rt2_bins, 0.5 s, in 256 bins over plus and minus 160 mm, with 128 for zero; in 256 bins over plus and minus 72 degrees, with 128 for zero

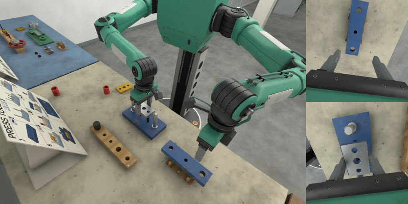R 601 132 92, 0 0 -100, 100 -9 0, 54. L 666 437 179, 1 0 -100, -100 10 -1, 80. Camera 997 453 631, -59 -41 -70, -61 79 6

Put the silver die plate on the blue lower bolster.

0 128 128 113 128 128 127 153 128 128 128 128 128 128 70
